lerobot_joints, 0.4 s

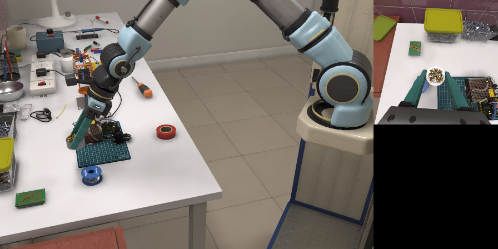R joints 86 44 27 100 140 -11 17, 465 -731 106, 35 -40 -85, -76 -65 -1, 45. Torso joints 605. Camera 1126 -53 685, -76 -40 -51, -47 89 0
{"j1.pos": 85.6, "j2.pos": 44.1, "j3.pos": 27.2, "j4.pos": 99.7, "j5.pos": 139.7, "j6.pos": -11.4, "j7.pos": 16.9, "grip.pos": 57, "t1.pos": 605.5}

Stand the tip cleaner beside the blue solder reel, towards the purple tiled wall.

{"j1.pos": 74.0, "j2.pos": 48.5, "j3.pos": 19.0, "j4.pos": 95.1, "j5.pos": 138.3, "j6.pos": -8.7, "j7.pos": 24.2, "grip.pos": 44, "t1.pos": 605.5}
